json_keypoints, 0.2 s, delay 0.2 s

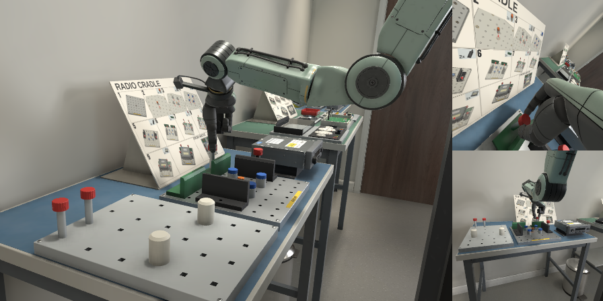R 321 -521 924, -1 -1 -100, -50 -87 1, 12, tips 18 34 149, 21 76 150, 8 54 84, -13 51 74. Base. Camera 737 384 1157, -44 -87 -24, -90 44 5
{"arm": {"points": [322.2, -519.6, 1043.5, 329.2, -507.1, 923.3, 313.2, -534.8, 923.7], "thumb": [17.6, 34.0, 148.8], "index": [20.7, 76.2, 150.1], "middle": [8.3, 53.9, 83.6], "ring": [-13.5, 50.6, 74.2]}, "base": [0.0, 0.0, 0.000]}

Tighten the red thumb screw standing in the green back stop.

{"arm": {"points": [322.5, -520.0, 1043.5, 328.7, -508.8, 923.4, 314.4, -533.6, 923.7], "thumb": [3.1, 38.1, 148.4], "index": [36.0, 73.9, 150.0], "middle": [8.3, 53.8, 82.8], "ring": [-13.4, 50.6, 73.5]}, "base": [0.1, 0.0, 0.001]}
